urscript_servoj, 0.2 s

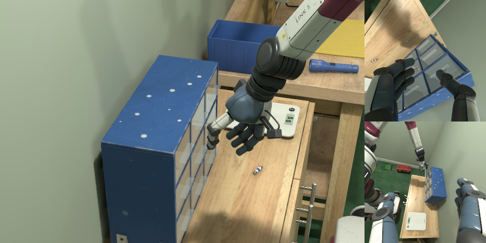R joints 161 49 49 91 -8 -70 18, 440 -154 711, 13 81 -57, 94 8 32, 126, tips 0 -75 145, 23 74 147, 0 74 147, -23 74 147. L joints 148 23 -1 119 -81 -11 -74, 529 329 289, 43 0 -90, 64 70 30, 45, tips 0 32 145, 23 -30 146, 0 -31 147, -23 -30 147. Torso joints 320. Camera 325 1346 1040, 23 -80 -56, -96 -27 -1
servoj([2.8047, 0.8510, 0.8584, 1.5927, -0.1341, -1.2168, 0.3111]) # right
rq_move(0) # right
set_thumb([0.000, -0.075, 0.145]) # right
set_index([0.023, 0.074, 0.147]) # right
set_middle([0.000, 0.074, 0.147]) # right
set_ring([-0.023, 0.074, 0.147]) # right
servoj([2.5785, 0.3940, -0.0188, 2.0711, -1.4215, -0.1889, -1.2906]) # left
rq_move(164) # left
set_thumb([0.000, 0.032, 0.145]) # left
set_index([0.023, -0.030, 0.146]) # left
set_middle([0.000, -0.031, 0.147]) # left
set_ring([-0.023, -0.030, 0.147]) # left
set_torso([0.320])

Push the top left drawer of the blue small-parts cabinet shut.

servoj([2.8043, 0.8496, 0.8586, 1.5899, -0.1337, -1.2178, 0.3113]) # right
servoj([2.6384, 0.3830, -0.0509, 2.1394, -1.4490, -0.1778, -1.2582]) # left
rq_move(160) # left
set_thumb([0.000, 0.033, 0.145]) # left
set_index([0.023, -0.031, 0.146]) # left
set_middle([0.000, -0.032, 0.147]) # left
set_ring([-0.023, -0.031, 0.147]) # left
